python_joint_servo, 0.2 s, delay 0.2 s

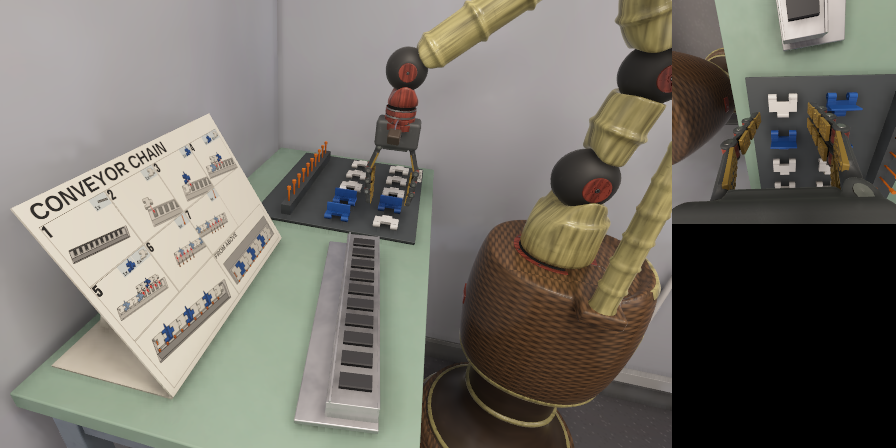R joints -12 -12 30 111 -1 51 96, 432 86 88, 0 -2 -100, 99 12 -1, 76. Torso joints 107. Camera 310 915 485, 24 -83 -51, -95 -32 6
arm.servo_j([-0.217, -0.206, 0.519, 1.942, -0.017, 0.890, 1.683])
arm.gripper.move(0.076)
torso.move(0.107)

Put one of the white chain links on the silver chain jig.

arm.servo_j([-0.218, -0.195, 0.534, 1.944, 0.001, 0.857, 1.693])
